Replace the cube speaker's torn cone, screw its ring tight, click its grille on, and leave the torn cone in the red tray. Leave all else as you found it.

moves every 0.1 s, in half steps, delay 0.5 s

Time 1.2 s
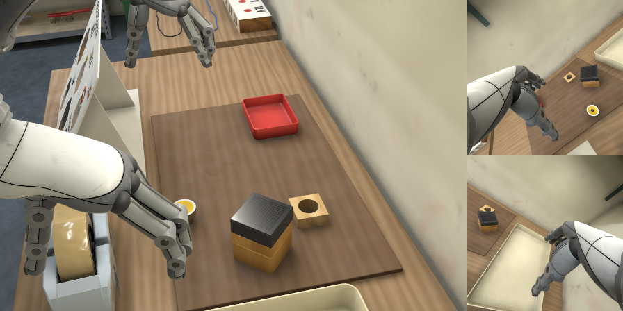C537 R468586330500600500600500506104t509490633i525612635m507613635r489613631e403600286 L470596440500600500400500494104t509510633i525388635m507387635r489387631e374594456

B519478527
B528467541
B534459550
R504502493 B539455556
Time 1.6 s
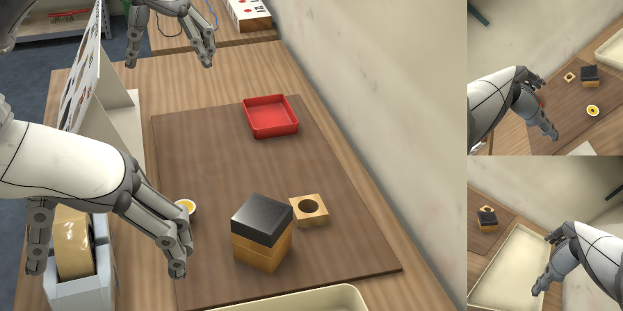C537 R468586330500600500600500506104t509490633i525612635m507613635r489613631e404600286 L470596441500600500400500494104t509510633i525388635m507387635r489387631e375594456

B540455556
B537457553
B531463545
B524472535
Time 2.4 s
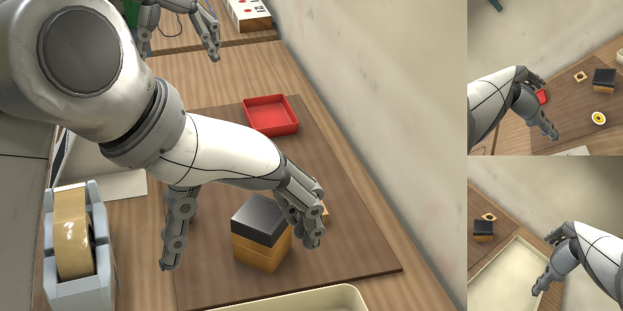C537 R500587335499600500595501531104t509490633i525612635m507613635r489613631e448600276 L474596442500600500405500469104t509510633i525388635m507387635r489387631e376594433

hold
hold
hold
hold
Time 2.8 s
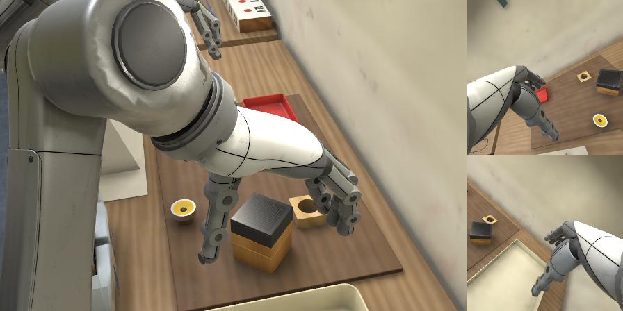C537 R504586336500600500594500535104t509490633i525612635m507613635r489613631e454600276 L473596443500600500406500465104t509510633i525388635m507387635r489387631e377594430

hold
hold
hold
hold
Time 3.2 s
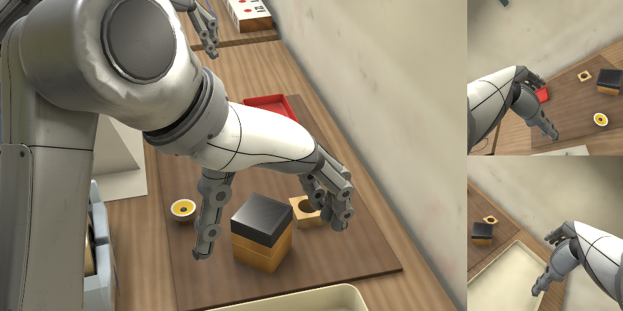C537 R504586337500600500594500535104t509490633i525612635m507613635r489613631e454600276 L473596443500600500406500465104t509510633i525388635m507387635r489387631e377594430

Lr500501500
Lr499519501
Lr499551488
Li501500500r500565456
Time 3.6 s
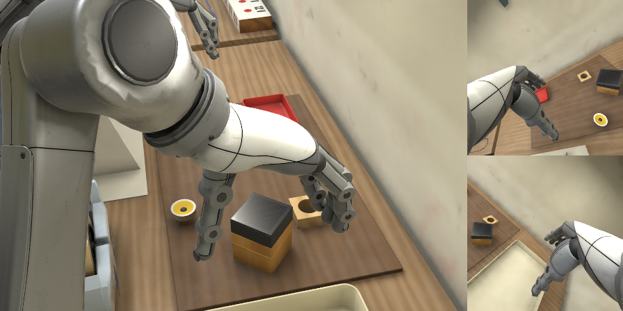C537 R503586337500600500594500535104t509490633i525612635m507613635r489613631e454600276 L473596443500600500406500465104t509510633i525388635m507387635r489387631e377594430

Lr501544447
Lr502515461
hold
Lr501501493
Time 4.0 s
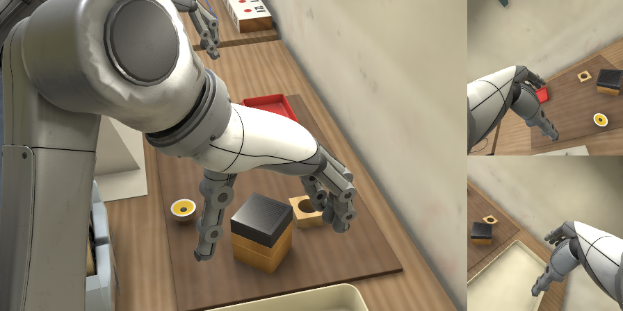C537 R504586337500600500594500535104t509490633i525612635m507613635r489613631e454600276 L473596443500600500406500465104t509510633i525388635m507387635r488413631e377594430

Lt500498501i500502501m500501500r500499495
R499504502502500501500 L502502492500498500500m500502500
R503512508505498503500 L506506488500496500500
R506528519511496506500e500500475 L517516477500492500500
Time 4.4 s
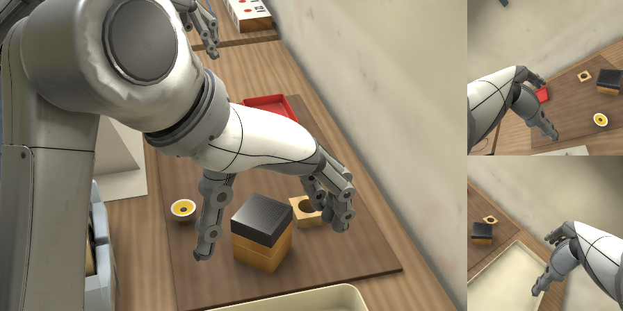C537 R504586337500600500594500535104t509490633i525612635m507613635r489613631e454600276 L473596443500600500406500465104t509510633i526388635m507387635r489457576e377594430

R510544528514494507500e512496452 L526526468500486500500
R513560540520492513500e510496447 L538538454500480500500
R516574551527490517500e489504465 L548546444503476499500
R519580559531490518500e470510484 L551552437503474499500
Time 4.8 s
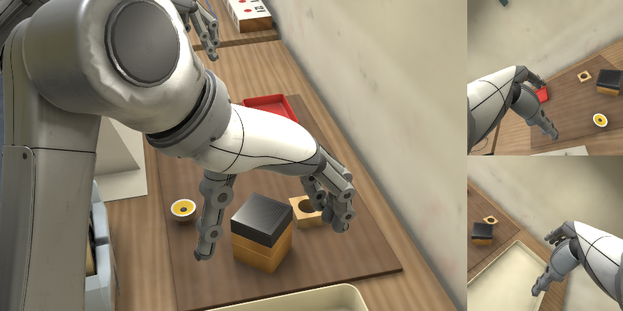C537 R504587338499600501594501535104t509490633i525612635m507613635r489613631e453601276 L474597442500600499407500464102t509508634i526391636m507389635r489456571e378595429

R517580563534488518500 L550556434500472500500
R518578566535488519500e488502489 L550556431500472500500
R519580567537488519500e510496481 L550556431501472498500e540506462
R522578566540486523500e516494490 L548556430503472499500e540496496
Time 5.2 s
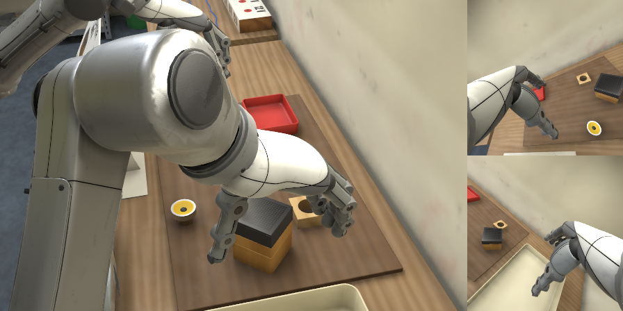C537 R506599347490599513591504541104t509490633i525612635m506613635r489613631e454600268 L481605434500600500412500452101t509508634i526391636m507389635r489456571e384599420

R523580568542486524500e517494507 L547558432500472500500e546492502
R525578569545484526500e528490519 L544556433500474500500e552488500
R528576567549484528500e544484528 L541552435498474499500e557484507
R531564552545488526500 L533544445501478498500e554486505
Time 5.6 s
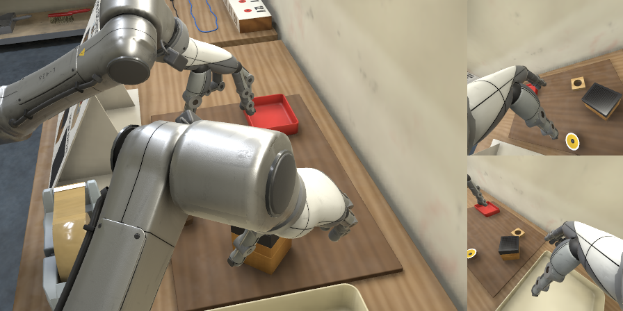C537 R510616362474590533586506550104t509490633i525612635m506613635r489613631e452601266 L492616420500600499424500435101t509508634i526391636m507389635r489456571e393602407

R529550540536490521500 L527534458501482498500e542492488
R520532526527494514500 L517522468498488499500
R512516515519496508500 L508512480498494499500
R503506506 L501504489
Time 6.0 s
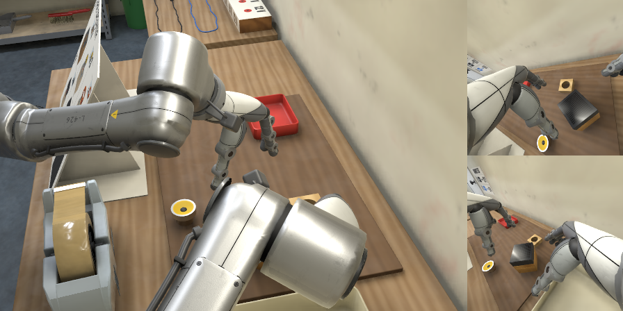C537 R514632377452569553577505563104t509490633i525612635m506613635r489613631e459598269 L502629406500600500438500421101t509508634i526391636m507389635r489456571e403600408

R499498502502500501500 L497500496500498500500
R497498501 L498498499
hold
hold
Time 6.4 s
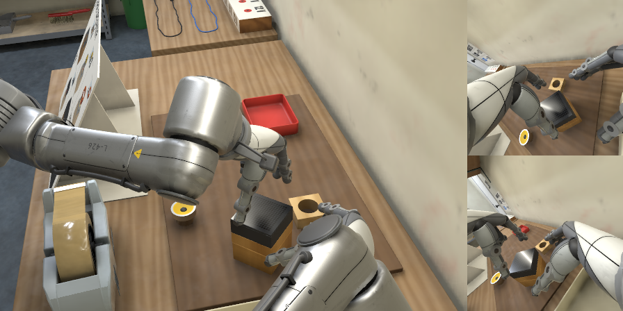C537 R519639384441551563573501568104t509490633i525612635m506613635r489613631e467594276 L506634399500600500447500415101t509508634i526391636m507389635r489456571e409599404

hold
hold
R496496498 L496496500
hold
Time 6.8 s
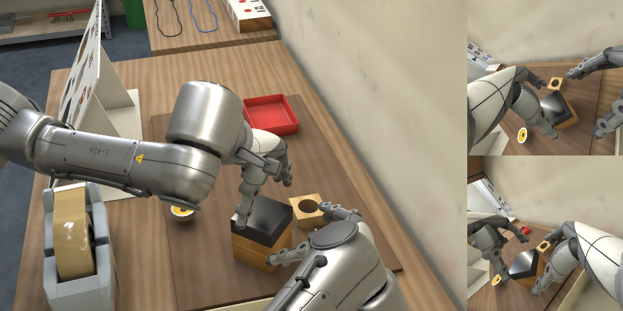C537 R519639384441550563573500568104t509490633i525612635m506613635r489613631e468594277 L506635398500600500447500415101t509508634i526391636m507389635r489456571e410599403

hold
hold
Rt500503501i500497501m500497500r500497500 L497512501498502499500t501497500i500499499m500503500
Rt500507502i500496501m500498500 L497526501t501493500i500503499m500507500
Rt500501500i500499500m500499500r500499500 L497534501t501491500i500506499m500509500
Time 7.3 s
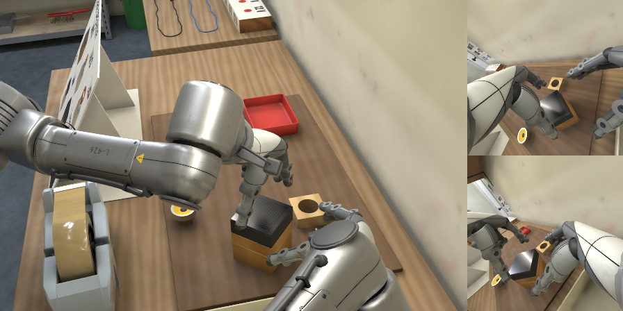C537 R519639384441550563573500568104t509490633i525612635m506613635r489613631e468594277 L506634399500600500447500415101t509508634i526391636m507389635r489456571e410599404

Rt500502500i499500500m500498500r500499500 L498534499t502491500i500507499m500510500
Rt500498499i500501500m500499500 L498528499t502490500i500507499m500510500e502496510
R496500500 L497518501t502490500i500509500m500511500e504494518
R494506503 L497508501t502490500i500510500m500511500e508492520
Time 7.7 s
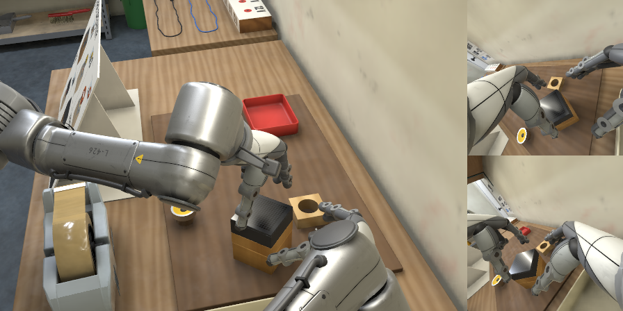C537 R519639384441550563573500568101t509493634i525609636m506611635r489611631e468594277 L506637399500600500447500415095t510504634i526393637m506393635r489456571e409600404

R489516508 Lt500501500i500506500m500505500e506494519
R482532518 L497500501500508500500t500499500i500501500m500501500
R472546528501500498500 L498500499500518500500t501483499i499507500m500507499r500500499
R464550535 L498500499500524500500t503465495i499515499m500515497r500500497e484500517
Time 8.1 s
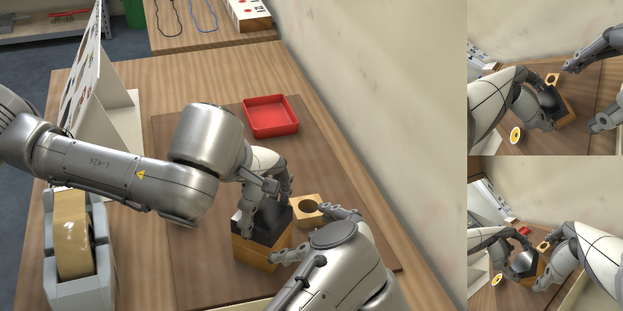C537 R519639384441550563573500568101t509493634i525610636m506610635r489610631e468594277 L506643399500600500447500415072t511493634i525404635m506406635r489456571e408599405

R460548538 L498498499498528499500t504454490i499522498m500521495r500500497
R464536535 L498498499498526499500t504456491r500500497
R472522528 L498498499500522500500t504455490i498524497m499524495r500500497
R481510519 L499498497500514500500t504455489i498524497m499524494r500500497
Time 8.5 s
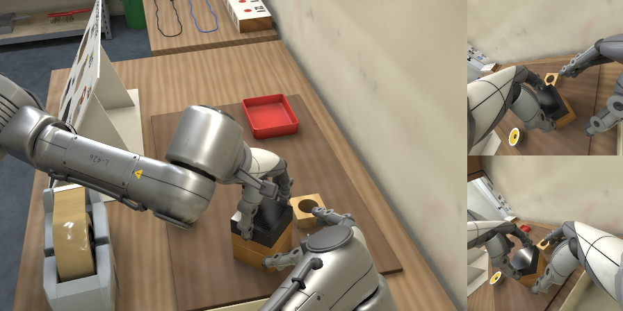C537 R516646388441550563573500568101t509493633i525610636m506610635r489610631e466595281 L506644399500600500442500419068t512493634i525408635m506408635r489456571e408598409

R488504510 Lt504456490m499523495r500500497
R494502503 Lt504458491i499522497m500521495r500499497
Lt503460492i499521498r500499497
Lt503462493i499519498m500519496r500499497
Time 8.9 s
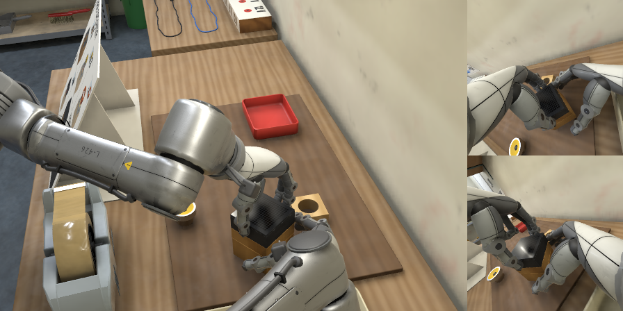C537 R508654395441550563573500568101t509493633i525610636m506610635r489610631e463595289 L506644399500600500428500430066t512490634i526408635m507409635r490456567e405598413

Lt502464493i499518498m500518496
Ri500499499 Lt502466494i499517498m500517496r499499498
Lt502467495
Ri500500499 Lt502467495m499517497r500499499
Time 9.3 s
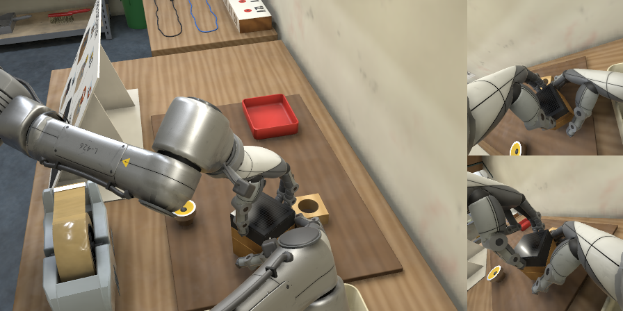C537 R507655397441550563573500568101t509493633i525610636m506610635r489610631e463595290 L506644399500600500427500432066t512491634i525408635m507409635r489455563e405598414

R498496499i500501500 Lt502467495i499517499
L497498496t502467495
Lt502465494
Lt503463493i498519498m500519496
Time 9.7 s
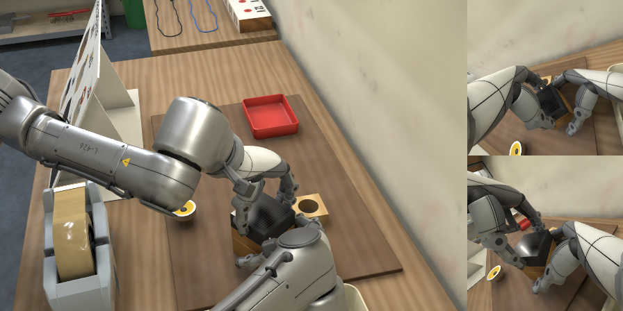C537 R507655397441550563573500568100t509493633i525608635m506610635r489610631e463595290 L506644399500600499427500432066t512491634i526408635m507409635r489454560e405598414

Lt503461492i498520497m499520495
Rt501504500i500496500m500496500r500496500 Lt503460492i498521498m499521495
R499498497500498500500t501508500i500492500m500493500r500493500 Lt503460492
R501498498500496500500t502510500i500490500m500490500r500491500 Lt503460492i499520498m500520496
R503496499499496502500t502510500i500490500m500490500r500490500 Lt503461492
Rt502510500i500490500m500490500r500490500 Lt503461493
R499498497500498500500t502510500i500490500m500490500r500489500 Lt503462493
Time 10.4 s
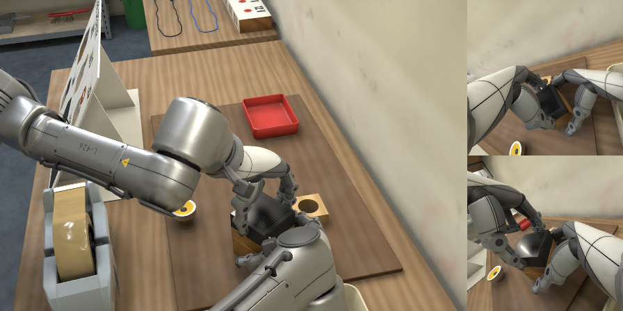C537 R507655397441550563573500568098t509494634i525608635m506609635r489609631e463595290 L506644398500600500427500432066t512491634i525408635m506409635r489454560e404598414

Rt500501500i500490500m500489500r500489500 Lt503462493i498519498m499519496
Rt500508500i500496500m500499500r500499500 Lt503463493
R496498498t502526498i499489499m500497499r500498500 Lt503463493
R496500498t504543492i499481497m500492498r500496500 L500494500t503463493
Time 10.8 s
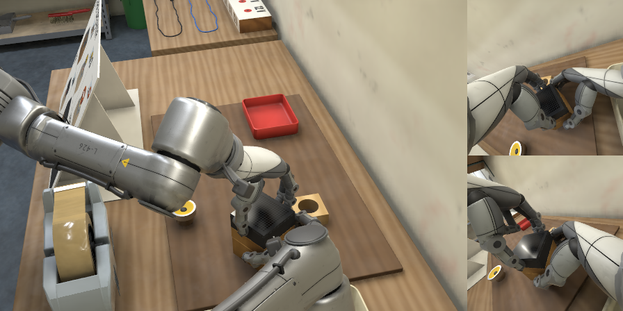C537 R508655397439550562571501570072t511507634i525594635m506596635r489596631e464594291 L506644398500600500427500432066t512491634i526408635m507409635r489454560e404598414

R496502498t504546490i499476497m500489498r500494500 L498488499t503463493
R498504499t504546489i498474496m500486498 L498482499t503464493
R498506499t504545489 L498476499t503464493i499518498
Rt504545489 L500470500t502464493
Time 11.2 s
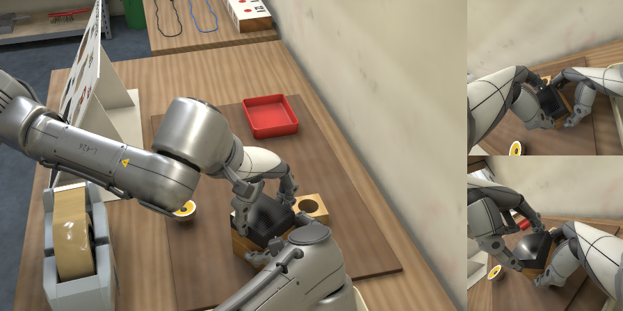C537 R508655397439550561571500570068t512508634i525591635m506592635r489592631e465594291 L506644398500600499427500432066t512491634i525408635m507409635r489454560e404598414

Rt504545489 L502468510500498500500t502464493
Rt504545489 L507472526500494500500t502464494m500518496
Rt504545489 L512478551500486500500t502465494
Rt504545489 L516484578500478500500t502465494
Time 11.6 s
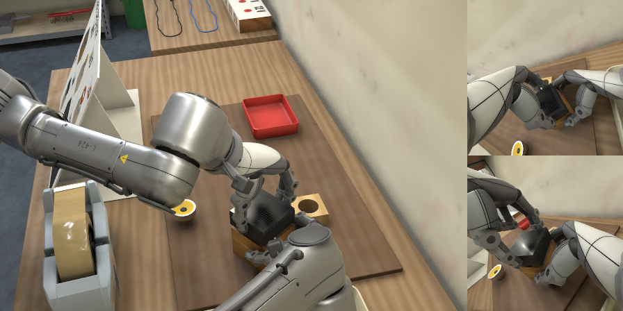C537 R508655397439550561571500570066t512510634i525591635m507592635r489592632e465593292 L506640398500600500427500432066t512491634i525408635m507409635r489454560e405598414

Rt504545489 L519492598500468500500t502465494e525484522
Rt504545489 L521502606502462501500t502466494i499517498
Rt504545489 L521516606502458501500t502466494
Rt504546489 L521530601503456499500t502466495i498517499m499517497
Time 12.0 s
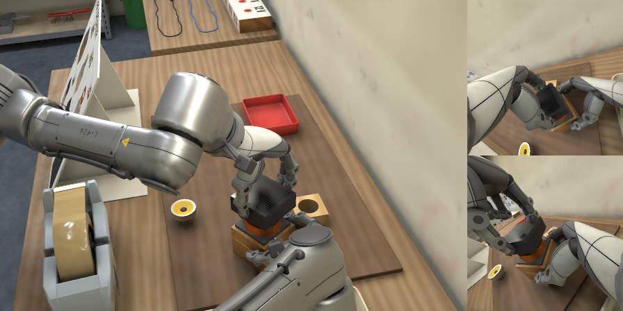C537 R508655397439550561571500571066t512510634i525591635m507592635r489592632e465593292 L507635404500600499430500429066t512491634i526409635m507409635r489454560e407597416

Rt504546489 L518548591503456499500t502466495
Rt504546489 L516566578503460499500t503466495
Rt504546489 L511574556503468499500t503465494e542484488
Rt504546489 L505568534503476499500t503463493i499518498m499518496
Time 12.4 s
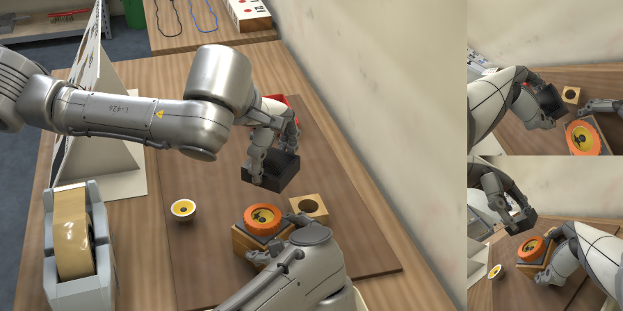C537 R508655397439550561571500571066t512510634i525591635m507592635r489592632e465593292 L512636425500600499450499413066t512491634i526409635m508409635r489454560e412594419

Rt504546489 L502554514501484498500t503461493i499519498m499519496
Rt504546489 L500542504501492498500t503460492m499520495
Rt504546489 L500528500501496498500t503460493i498520498
Rt504546489 L499518497t503461493m499520496
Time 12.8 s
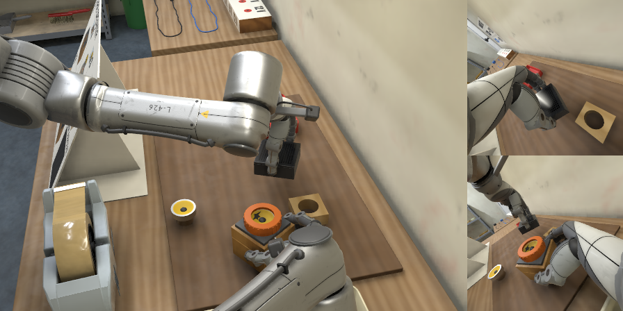C537 R508655397439550561571500571066t512510634i525591635m507592635r489592632e465593292 L516648441500600500477499403066t512491634i526409636m507409635r489454560e421591416

Rt504546489 L498510499t503461493i498519498
Rt504546489 Lt503461493m499519496
Rt504546489 Lt503462493
Rt504546489 Lt503462493
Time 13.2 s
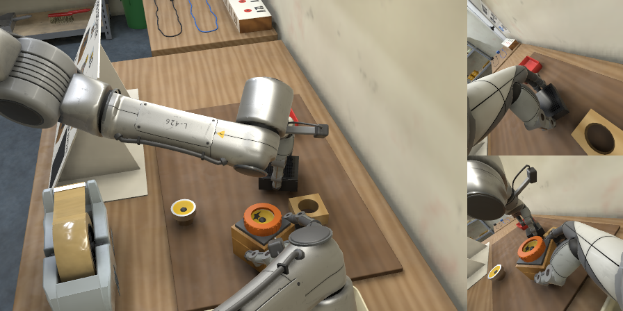C537 R508655397439550561571500571066t512510634i525591635m507592635r489592632e465593292 L516658443500600500485500401066t512491634i526409636m507409635r489454560e425590414

Rt504546489 Lt503462493
Rt504546489 Lt501480499i499509500m500510499
Rt504546489 Lt500499500i500501500m500501500
Rt504546489 Lt500501500i500499500m500499500
Rt504546489r500494499
Rt504546489 Lt500499500i500499500m500499500
Rt504546489 Lt500500499i500499500m500499500
Rt504546489r500493500 Lt500503500i500496500m500496500
Rt504546489 Li500497500m500497500
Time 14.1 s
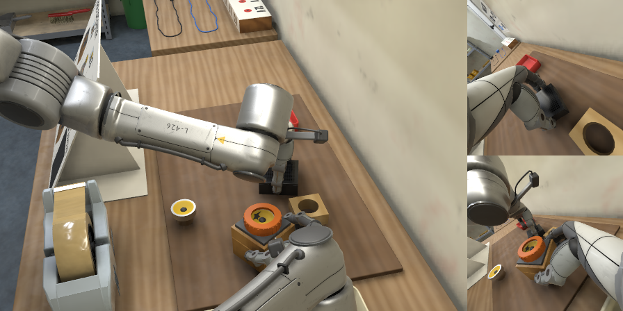C537 R508655397439550561571500571066t512510634i525591635m507592635r489592632e465593292 L516659443500600500485500401070t511494634i526407636m507408636r489454560e425590413

Rt504546489 L500494500r500501501
Rt504546489 L500488500t500499500i500501500m500501500r500502505
Rt504546489m499487498 L498476499t500497500i500502500r500501507
Rt504546489 L499462497r500500507
Rt504546489 L498444490t500498500r500501506
Rt504546489 L494428477500502500500
